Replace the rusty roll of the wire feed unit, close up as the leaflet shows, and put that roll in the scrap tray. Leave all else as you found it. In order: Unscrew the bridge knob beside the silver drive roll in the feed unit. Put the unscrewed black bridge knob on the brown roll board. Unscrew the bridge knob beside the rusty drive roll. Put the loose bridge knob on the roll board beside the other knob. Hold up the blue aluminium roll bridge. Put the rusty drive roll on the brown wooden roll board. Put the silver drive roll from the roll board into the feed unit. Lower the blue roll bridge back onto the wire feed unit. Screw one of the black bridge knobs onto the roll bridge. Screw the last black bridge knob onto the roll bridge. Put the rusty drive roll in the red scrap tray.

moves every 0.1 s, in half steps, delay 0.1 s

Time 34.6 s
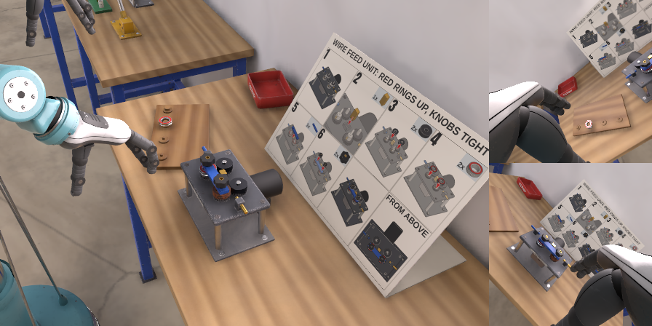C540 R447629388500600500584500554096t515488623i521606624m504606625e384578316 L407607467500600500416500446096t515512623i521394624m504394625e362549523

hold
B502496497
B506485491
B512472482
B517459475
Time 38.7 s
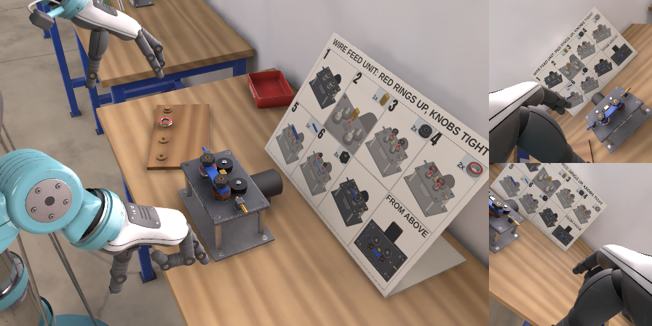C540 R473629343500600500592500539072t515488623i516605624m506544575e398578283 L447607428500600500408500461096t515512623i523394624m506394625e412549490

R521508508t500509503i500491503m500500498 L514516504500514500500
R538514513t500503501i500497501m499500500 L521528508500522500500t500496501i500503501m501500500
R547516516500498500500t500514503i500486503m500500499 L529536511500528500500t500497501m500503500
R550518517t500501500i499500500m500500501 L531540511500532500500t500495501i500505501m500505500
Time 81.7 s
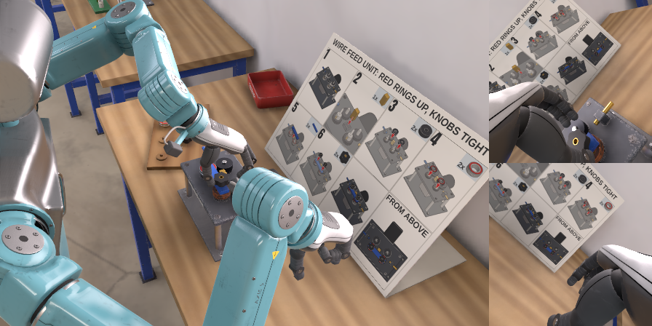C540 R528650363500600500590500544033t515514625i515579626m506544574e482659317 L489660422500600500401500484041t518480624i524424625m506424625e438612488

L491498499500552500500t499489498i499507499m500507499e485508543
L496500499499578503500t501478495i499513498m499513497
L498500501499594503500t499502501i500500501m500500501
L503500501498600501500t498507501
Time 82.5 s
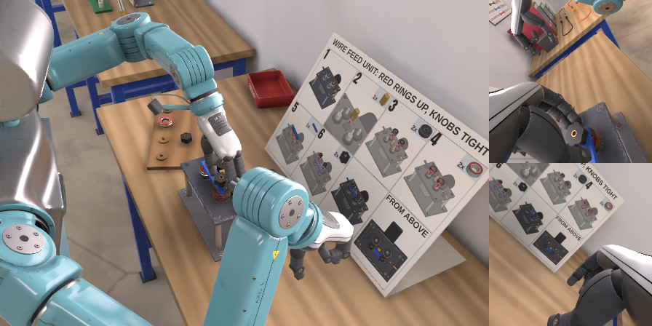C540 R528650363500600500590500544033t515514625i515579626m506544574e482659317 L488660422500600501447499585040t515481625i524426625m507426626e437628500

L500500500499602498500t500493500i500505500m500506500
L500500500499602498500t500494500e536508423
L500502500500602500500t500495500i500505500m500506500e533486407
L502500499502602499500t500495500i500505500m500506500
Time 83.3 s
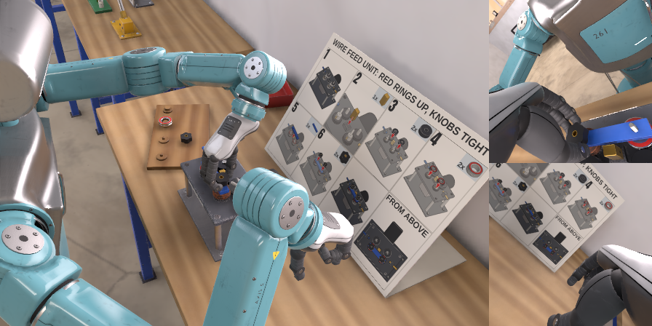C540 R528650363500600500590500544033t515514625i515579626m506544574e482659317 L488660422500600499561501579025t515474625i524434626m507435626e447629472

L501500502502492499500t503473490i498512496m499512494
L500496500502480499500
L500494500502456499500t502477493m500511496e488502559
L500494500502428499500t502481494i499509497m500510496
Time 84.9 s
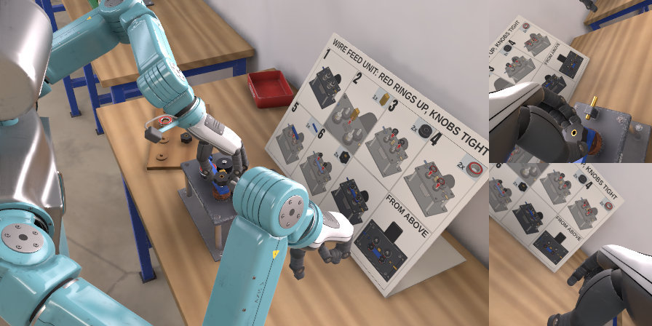C540 R528650363500600500590500544033t515514625i515579626m506544574e482659317 L488659422500600500402500481022t515472624i524435625m507435625e436605486

L501500497500390500500
L501500497500390500500
L500500500502404499500
L499500498503444501500
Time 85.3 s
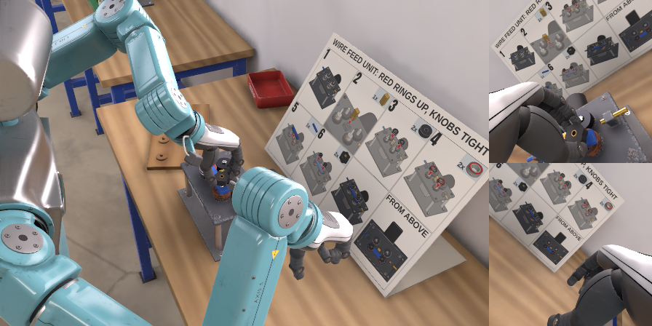C540 R528650363500600500590500544033t515514625i515579626m506544574e482659317 L488659422501600500443500418022t514473624i524435625m507435625e440604466

hold
hold
hold
L500498500t505474491
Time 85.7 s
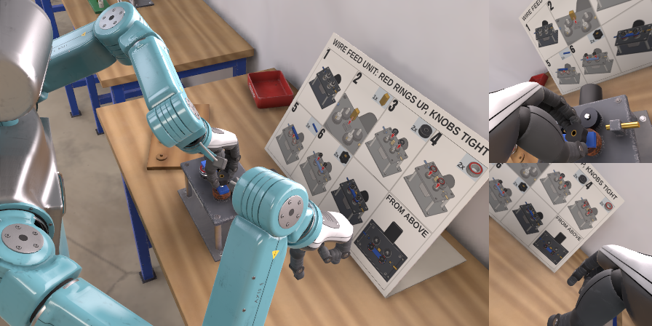C540 R528650363500600500590500544033t515514625i515579626m506544574e482659317 L488659422500600501450501414022t514472624i524435625m507435626e440605464

L500496500
L500490500
R499500503t500501500i500499500 L500486500
R489500516e501494496 L499476503500502500500
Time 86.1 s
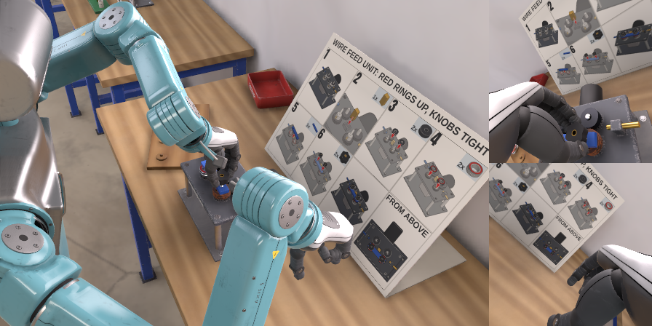C540 R528650363500600500590500544033t515514625i515579626m506544574e482659317 L488658422500600500449500414022t515472624i524435625m507436625e440604464

R478500535t500502500i500498500e502488493 L496468508500506500500t504477492i498510497m499511495
R463500559t500506499i500494499m500500499e505478496 L487474532498514501500t503481495i498508498m499509497
R450502578t500502500i500498500m500499500e509470503 L479484557498522501500
R442502586t500505499i500495499e515464512 L472494581500528500500t502480494i498510497m499509496e464474602
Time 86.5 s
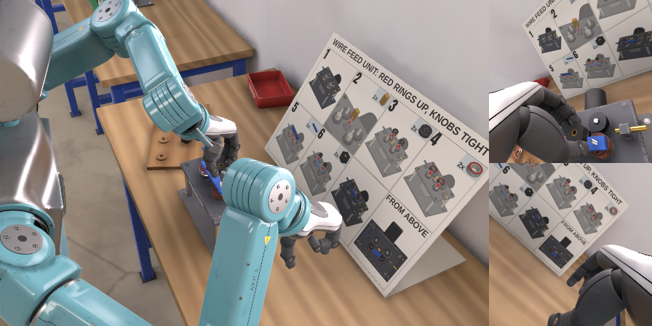C540 R522650372500600500590500544027t515517624i515575625m506544574e483654317 L486653427500600500443500418022t517473624i524434625m506436626e437600473

R441502589t501510499i501490499m500500497e520462523 L468498595500532500500t501477492i498511496m499511495e449472614
R439502590502498499500t500501500i500498500m500501500e523458532 L464500600501534502500t502475491i498513496m500512495e439484621
R440502592t500506499i500494499m500500499e526454542 L462502603501534502500t502474491m500512495e435504622
R441502589t499497501i499504501m500500502e525448551 L464508602500536500500e428520621
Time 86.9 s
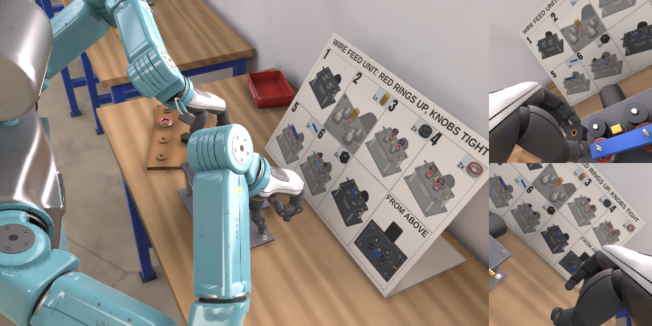C540 R509651391501600500590500544019t515523624i516570625m506544573e488645324 L479652447500600500425500434022t517472624i524434625m506436625e425597498

R441502589t500499501i500502501e523444558 L466514600500538500500t501474491
R441502589e519438563 L465530598501540502500
R441504589i500499500e514436569 L467546591501542502500
R443508588t500502500e508434569 L473564578501544502500
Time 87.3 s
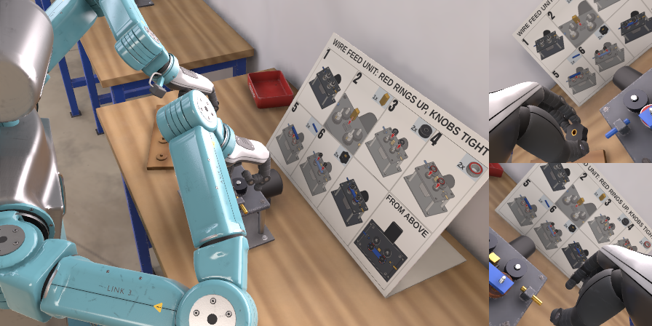C540 R497652410501600500590500544021t515522625i515572626m506544574e493632337 L472657468500600500409500458022t516472624i524434625m506436625e407607522

R447512581e501436567 L477580564500546500500
R462518557t500506499i500495499m500500499e497452547 L484594547500544500500
R478522535t500501500i500499500m499500500e496472527 L490598533500540500500
R490516514i500499500e497488511 L495590516500534500500
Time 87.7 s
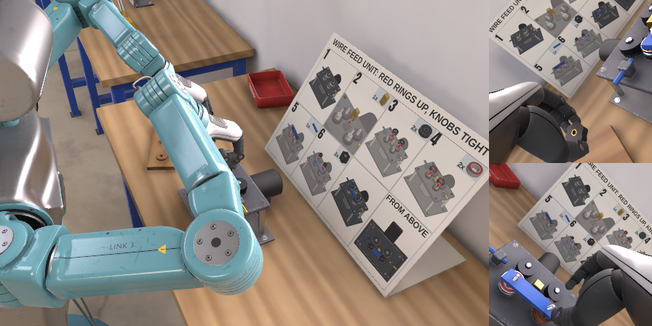C540 R486655426501600500590500544015t515526624i515568625m506543574e492622348 L467677481500600500400500493022t516472624i524434625m506436625e393622533

Rt500499500i500501500m500500501 L496576508500526500500
R500500500 L499554503500516500500
L501532502t501480494i499510498m500509497
L501516502500502500500t500493498i500503499m500503499
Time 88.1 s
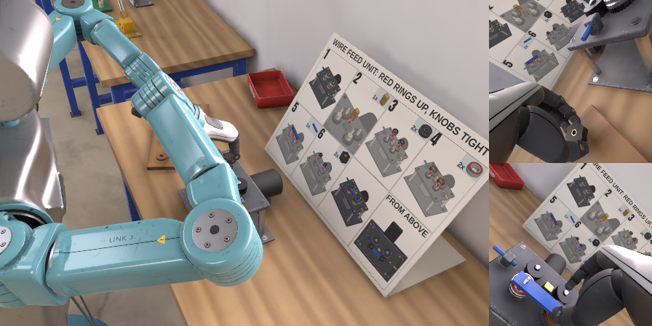C540 R486656426500600500590500544017t515525624i515569625m506543575e492621349 L467689482500600500400500506022t516472624i524434625m506436625e391629535

L500506500t500501500i500499500m500499500
L500504500t500501500
Lt500501500i499498500m500499500
Lt500502500i500497500m500498500
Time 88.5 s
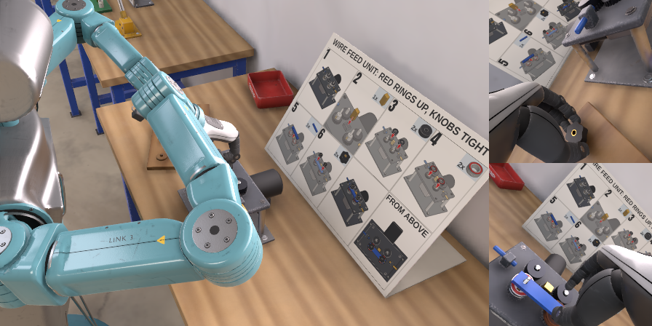C540 R486656426500600500590500544017t515525624i515569625m506543575e492622349 L467690482500600500400500507026t516474625i524433625m506434626e391629535

Lt500505500i500494500m500494500
Lt500508500i500493500m500491500
Lt500505500i500496500m500494500
hold
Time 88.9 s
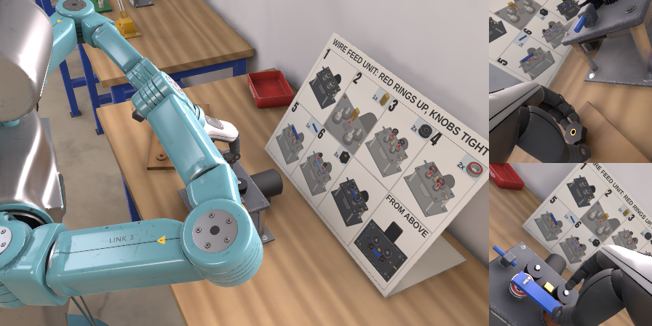C540 R486656426500600500590500544017t515525624i515569625m506543575e492622349 L467691482500600500400500507039t516480625i524426625m506427626e391630535

R500504500 L500494500
R500516500 L500480500
R500528500 L500464500500504500500
R500532500500502500500 L500450500500524500500
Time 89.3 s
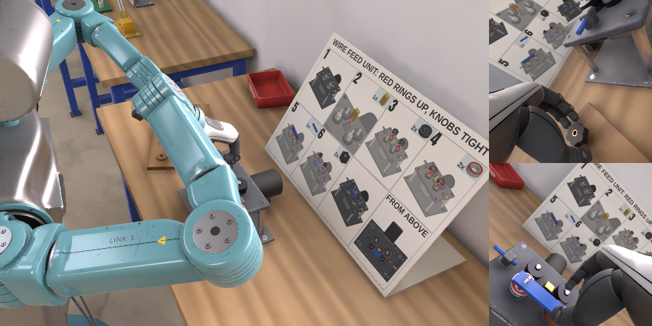C540 R486659426500600500590500544017t515525624i515569625m506543575e493623348 L467687482500600500400500508040t515481624i524426625m506426626e390628535

R498530501 L500442500500544500500
R498524501 L500436500498554501500
R500518500t500503500i500498500 L500432500498558501500i500499500m500499500
R502512499t500505500i500496500 L500432500500558500500e499478496
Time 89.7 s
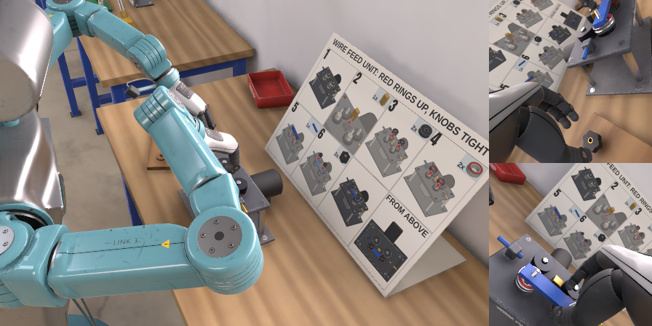C540 R486664426500600500590500544017t515525624i515569625m506543575e493626349 L467675482500600500407500538041t515481624i524426625m506426626e386624535

R500506500 L500438500500554500500
Rt500504500i500496500 L500454500500540500500
Rt500504500i500496500 L500472500500526500500
Ri500496500 L500486500500514500500
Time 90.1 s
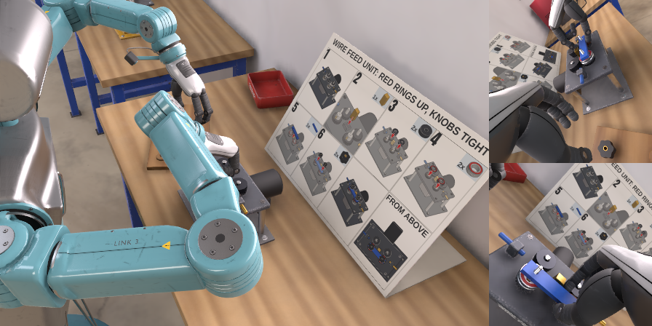C540 R486665426500600500590500544009t515530624i516565625m506543575e493627349 L467664482500600500425500567041t515481624i524425625m506425626e388622534

Rt500499500i500496500
Rt500503499i500497499m500500499
Rt501511497i501490497m500500497
Rt501519494i502485494
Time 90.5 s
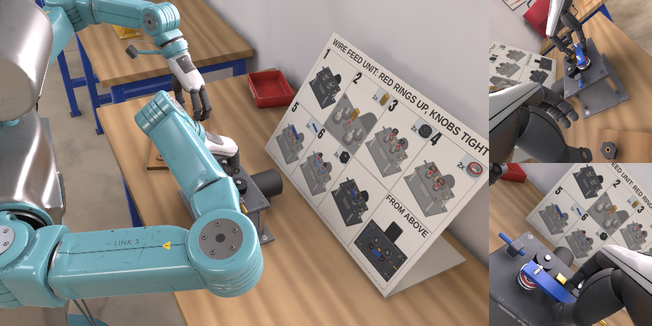C540 R486665426500600500590500544008t515530624i516562625m506543574e493627349 L467662482500600500428500570041t515481624i524425625m506425626e388622534

Rt502520494i503483494m500500497
Ri503483494m500500497
Rm500500497
Rm500500497
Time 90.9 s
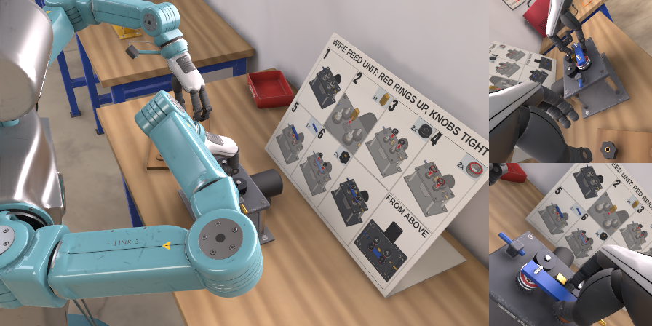C540 R486665426500600500590500544005t515533624i516562625m506544570e493627349 L467663482500600500428500570041t515481624i524425625m506425626e388622534

R501498497508500504500m500500497
R501498497515500508500
R501498497520500510500m500500497
R501494497518500509500 L500496500
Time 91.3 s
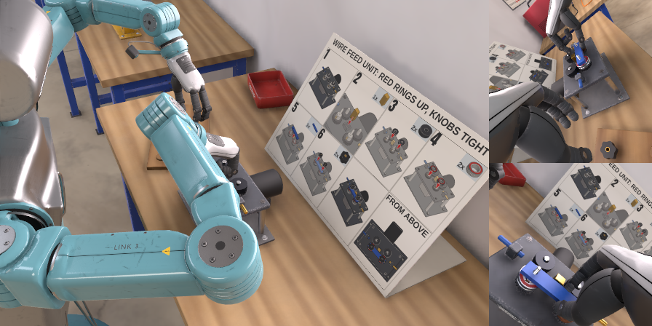C540 R486665426497600507590500544005t515533624i516562625m507544567e493629344 L467663482500600500428500570041t515481624i524425625m506425626e388622534

R501482497510500505500m500500497 L500484500
R500470500 L504470492500502500500
R500462500 L511464471500510500500
R504458494m500501499 L520466445500516500500
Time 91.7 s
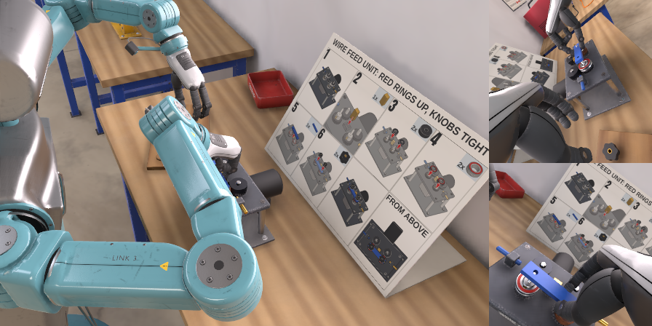C540 R486660426493599514590500544005t515533624i516562625m507544564e493628342 L467658481500600500429500571041t515481624i524425625m506425626e391620533

R516454478 L527476424500518500500e565472472
R530454456497500499500e489480455 L531484410500518500500e572472464
R544468435e483492430 L534490405500518500500e576476456
R551486420496500499500e478506415 L535496402500518500500e577482452
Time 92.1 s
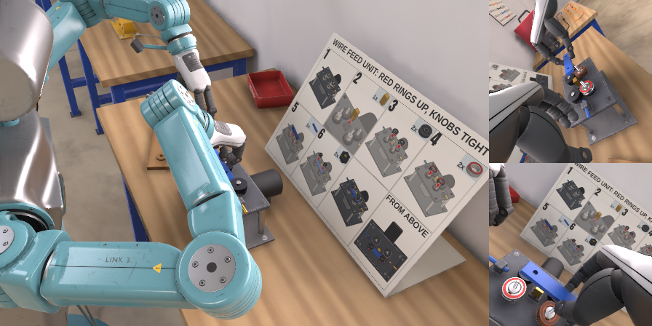C540 R490651420494599513590500544006t515533624i516562625m507545563e491625333 L473653464500600500439500579041t515481624i524425625m506425626e406614526

R556496414496500499500e473516412 L535500402500518500500e575488448
R558498414497500497500e468518416 L534500405500518500500e571494441
R556500414497500497500e464518421 L534500405499518498500e568494439
R556500414e462516428 L534500405499516498500e564498433
